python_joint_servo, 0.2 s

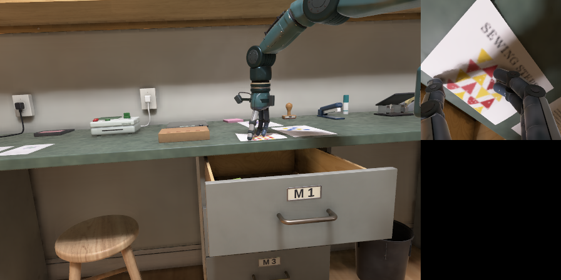R joints -35 5 69 52 -1 55 71, 572 314 201, 6 2 -100, 76 -65 3, 61, tips 0 -66 121, 10 10 123, -10 9 123. Torso joints 655. Camera -228 532 336, 98 -8 -18, -9 -99 -5
arm.servo_j([-0.616, 0.085, 1.202, 0.913, -0.011, 0.960, 1.239])
arm.gripper.move(0.061)
arm.move_thumb(0.000, -0.066, 0.121)
arm.move_index(0.010, 0.010, 0.123)
arm.move_middle(-0.010, 0.009, 0.123)
torso.move(0.655)

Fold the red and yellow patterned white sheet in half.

arm.servo_j([-0.638, 0.087, 1.200, 0.928, -0.072, 0.943, 1.295])
arm.gripper.move(0.062)
arm.move_middle(-0.010, 0.010, 0.124)
